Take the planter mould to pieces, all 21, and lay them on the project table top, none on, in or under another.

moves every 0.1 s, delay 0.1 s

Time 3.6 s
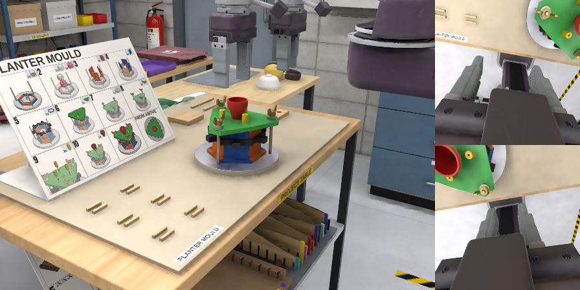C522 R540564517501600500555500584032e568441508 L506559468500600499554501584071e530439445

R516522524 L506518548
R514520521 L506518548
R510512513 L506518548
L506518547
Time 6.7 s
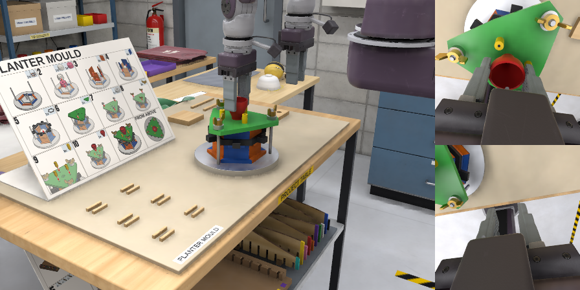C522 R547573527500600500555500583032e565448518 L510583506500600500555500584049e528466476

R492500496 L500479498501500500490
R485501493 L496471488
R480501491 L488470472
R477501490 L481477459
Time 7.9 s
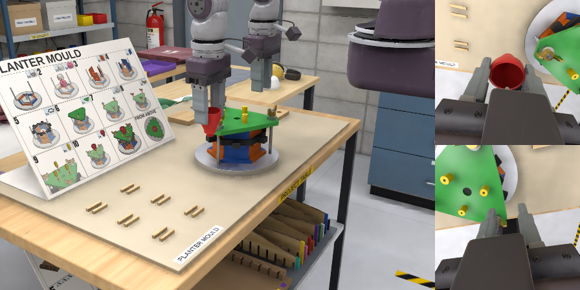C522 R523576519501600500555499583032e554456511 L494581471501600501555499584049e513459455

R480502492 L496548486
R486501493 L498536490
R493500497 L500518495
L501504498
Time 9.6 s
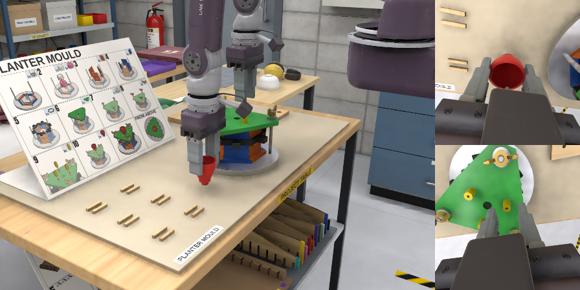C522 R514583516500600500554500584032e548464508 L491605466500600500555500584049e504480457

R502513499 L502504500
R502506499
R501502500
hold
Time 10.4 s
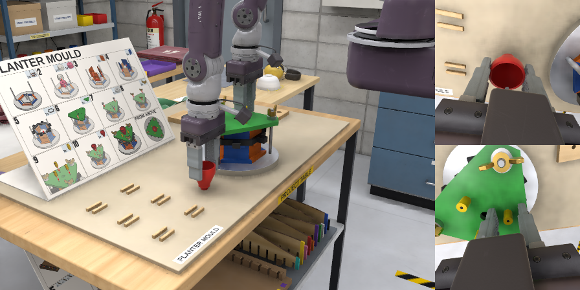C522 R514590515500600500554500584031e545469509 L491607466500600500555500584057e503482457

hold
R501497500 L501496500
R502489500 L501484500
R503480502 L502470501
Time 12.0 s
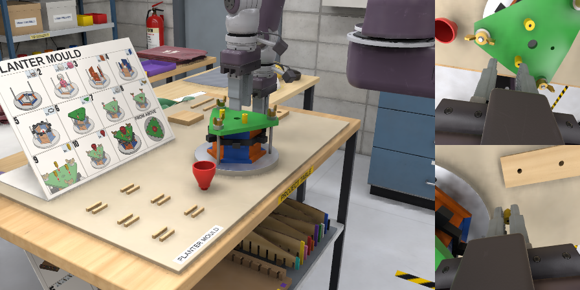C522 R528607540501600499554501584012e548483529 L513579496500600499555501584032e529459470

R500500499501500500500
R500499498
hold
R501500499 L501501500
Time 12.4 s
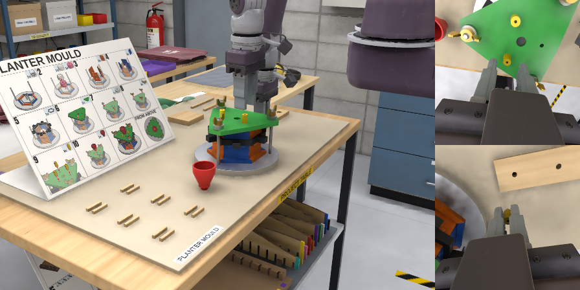C522 R528608541500600500554500584012e548484530 L515580498500600500555500584032e530460472

R500507499 L501510500
R500514499 L501518499
R500513499 L500520498
R500508499 L500516499
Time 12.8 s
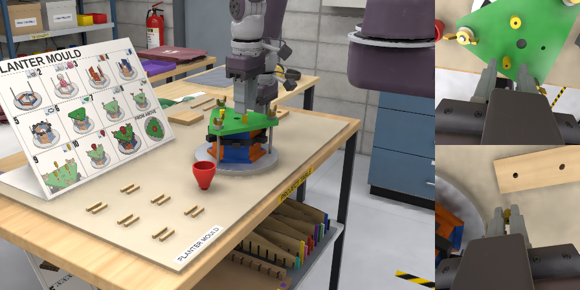C522 R528611541500600500554500584012e547487530 L515584498500600500555500584032e529463473

R500503499 L501509499
R501501499 L501504499
hold
hold
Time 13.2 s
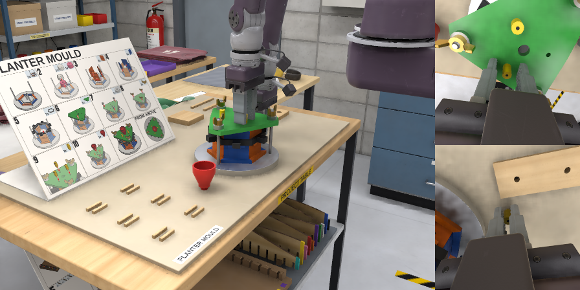C522 R528614541500600500554500584012e547489530 L515589498500600500555500584032e528467475

hold
R501500499500500500514 L501499499500500500468
hold
hold
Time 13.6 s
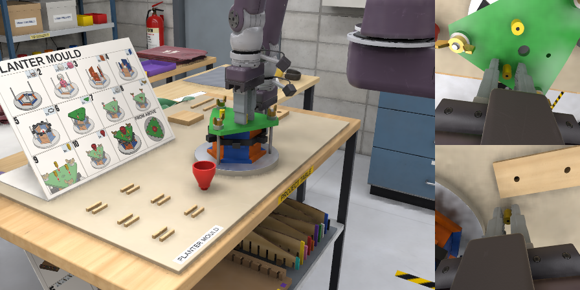C522 R528614541500600500554500584026e547489530 L514589498500600500555500584012e528467475

hold
R501493499 L500493499
R501483499 L500481499
R501472498 L495472491
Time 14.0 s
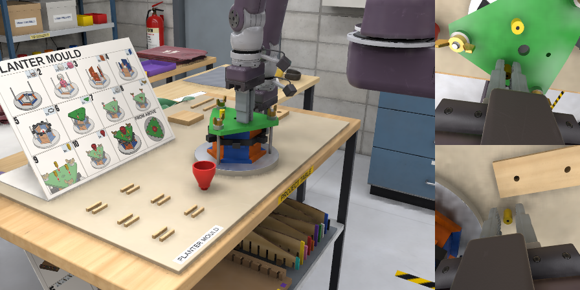C522 R528613541500600500554500584026e547489530 L514588498500600500555500584011e528467475

R501463495 L487471477
R500460488 L478477465
R499462479 L473485459
R499464474 L473498458
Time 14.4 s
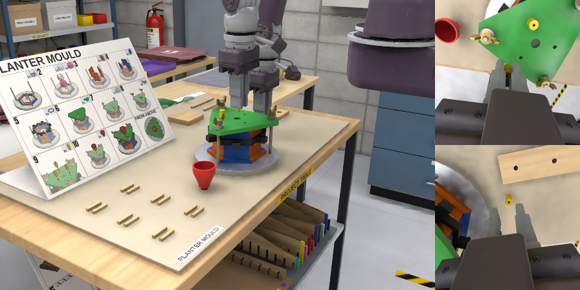C522 R528600539499600500554500584026e550476527 L509577491500600501555499584011e526457466

R499465472 L474513459
R500467471500500500522 L475524462
R500469469 L477529464
R500477468 L478531465
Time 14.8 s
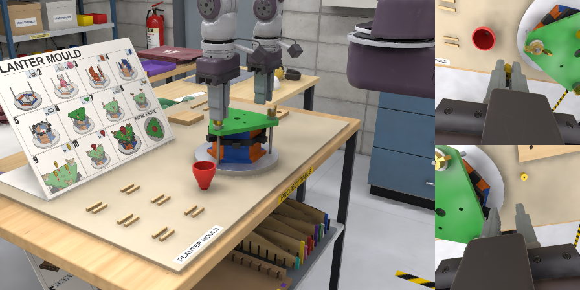C522 R527585528499600501554500584034e553462518 L498581475501600500555499584011e516459457

R500492466499500499500 L478531465
R500502472 L478532465
R500503485 L479533466
L480533468
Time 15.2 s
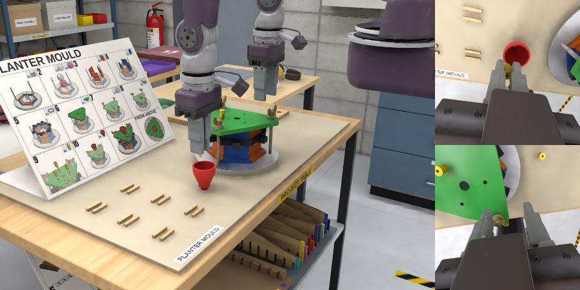C522 R527580515500600501554500584048e553458508 L488594460502600500555499584011e504470450

L482532472e477531482
L487525479e483524487
R502500500 L495512489e492512493
Le499502499
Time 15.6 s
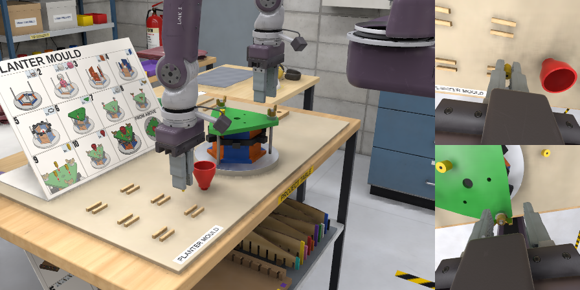C522 R526580514500600500554500584048e553458508 L480607449501600500555499584011e495482443

L502499500500500501500
hold
hold
R501510500 L501507500
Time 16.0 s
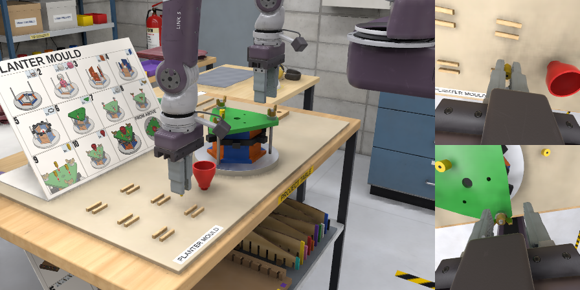C522 R527580514500600500554500584048e553458508 L480608448500600500555500584011e495482442

R501519500 L501515500
R501517500 L501514500
R502507498 L500508500
R507501486 L501503500
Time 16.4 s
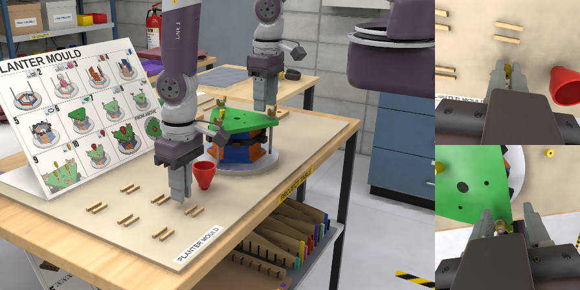C522 R527586514501600500554500584048e550463508 L480612449501600500555499584011e494487442

R516499475 L502501500500500501514
R532499478 L502501500
R543500491
R534500513
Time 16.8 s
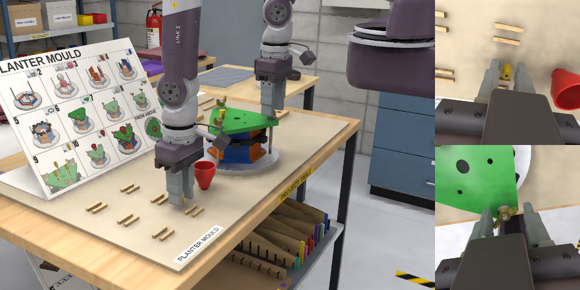C522 R533587507500600500555500584048e551461503 L480614448500600500555500584025e494488443

R515499532
R487499537
R466499531 L501497501
R458499509 L501487500
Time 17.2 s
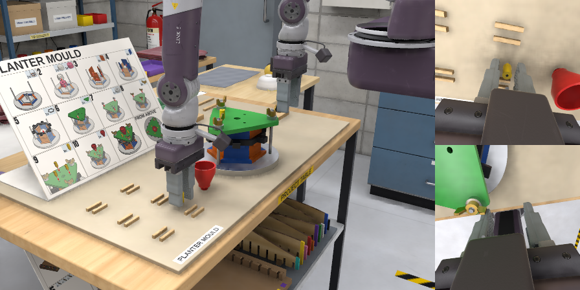C522 R539587516500600499554500584048e554461511 L480613449500600500555500584025e494488443

R467499485 L501475500
R491498466 L503463504
R517498461 L506457510
R541499473 L510459523
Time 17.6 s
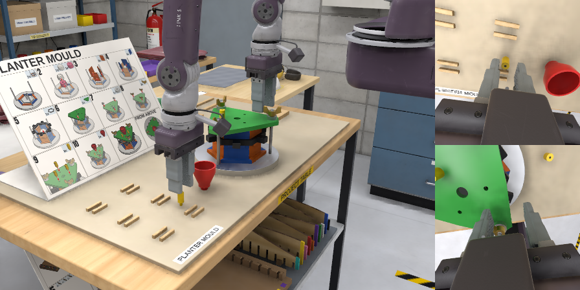C522 R526587513500600500554500584048e550463507 L480605450499600500555500584025e496479443

R548499494 L515465535499500499507
R533499519 L516470541
R509500535 L515472543500500499500
R481500536 L515472543
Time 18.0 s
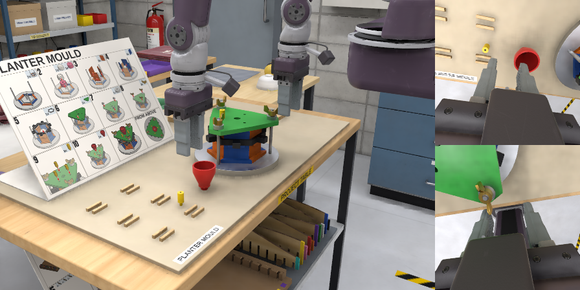C522 R541586509500600500554500584048e554460506 L485590461500600499554501584032e505466450

R462499526 L516475541
R459498503 L516484540
R471498480 L515494537
R497499465 L510498523
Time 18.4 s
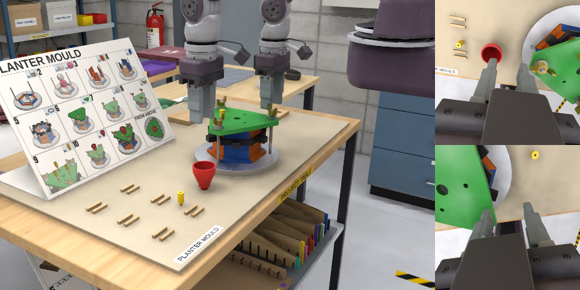C522 R529586519501600499554500584047e552463512 L491580479499600499554501584032e514460459

R521499462 L505499508
R542499476
R545499497
R528500521 L502499501
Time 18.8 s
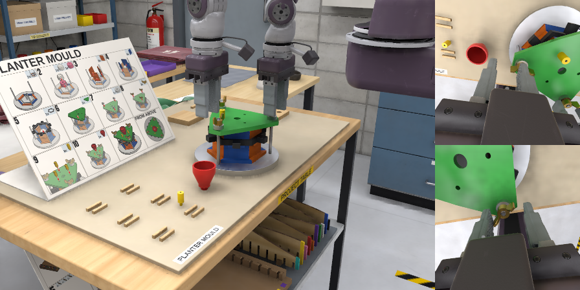C522 R534586506500600500554500584048e552461503 L493580485500600500555500584032e516461462

R505500536
R477499535
R459499523
R460499499
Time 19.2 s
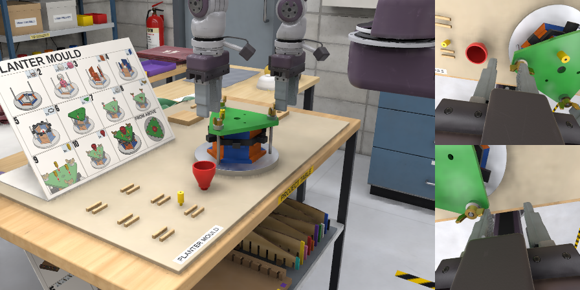C522 R538586517500600499554501584048e554461512 L494580485500600500555500584032e516461462

R475498476
R503498463
R527498463
R544500481
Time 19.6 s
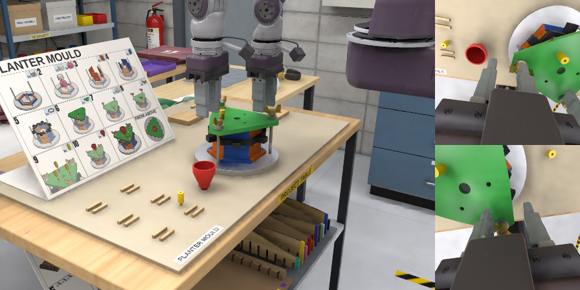C522 R527586511500600500554500584048e551462506 L493580485500600500555500584032e516461462

R543500503
R523500525
R499499538
R473499534
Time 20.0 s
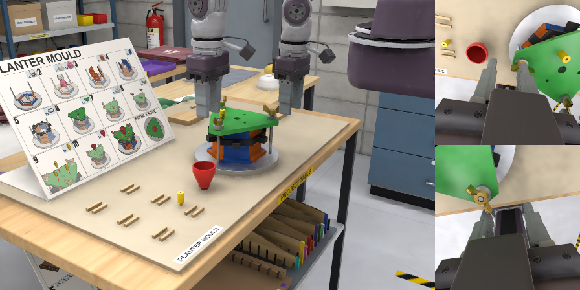C522 R541586510500600500554500584048e555460507 L494580484500600500555500584032e516461462

R458499519
R463499493
R479498471
R508498462
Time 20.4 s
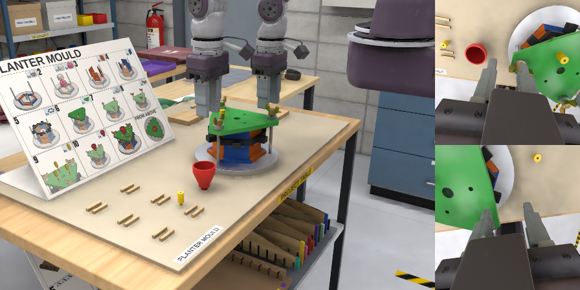C522 R528586518501600499554500584047e552463511 L493580485500600500555500584032e516461462

R531499465
R538499482
R530499500
R516500506
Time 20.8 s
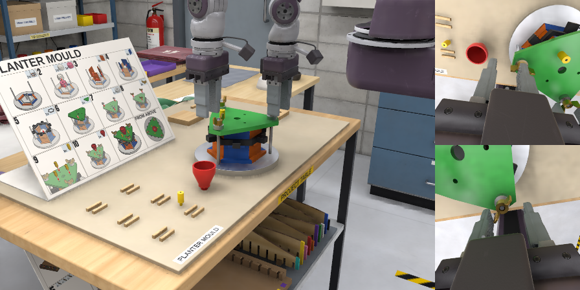C522 R535586505500600500554500584048e553460503 L494580484500600500555500584032e516461462

hold
hold
R501499499
hold
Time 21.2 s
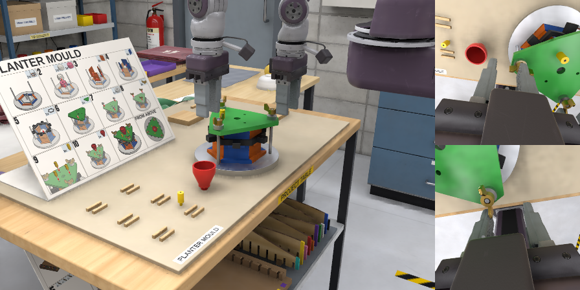C522 R539586507500600500554500584048e554460504 L493580485500600500555500584032e516461462

hold
R502499500
L501499499
L501499499
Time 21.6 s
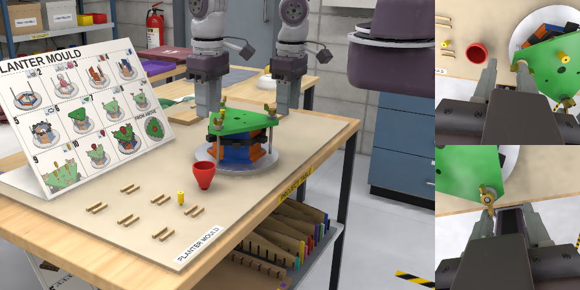C522 R539586507500600500554500584048e554460504 L494580485500600500555500584032e516461462

hold
hold
R487500494
R475501490
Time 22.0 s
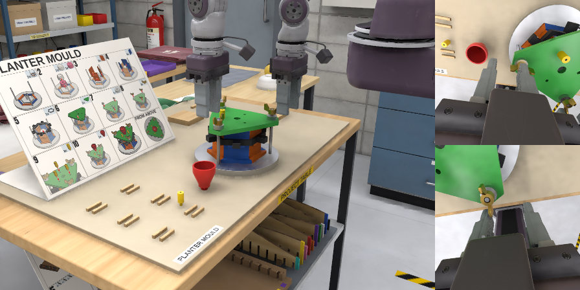C522 R539586507500600500554500584048e554460504 L494580485500600500555500584032e516461462

R476500495
R485500503
R493499505
hold
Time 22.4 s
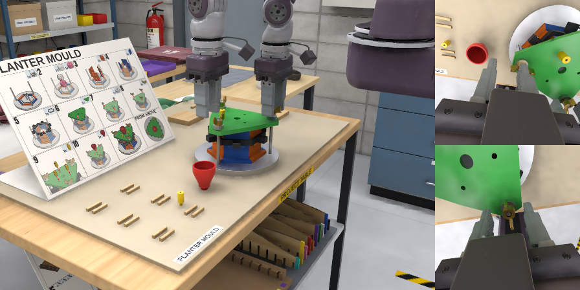C522 R530586506501600500554500584048e552462503 L493580485500600500555500584032e516461462

hold
R502499500500500501460
R501500500500500500460
R501500500500500500473
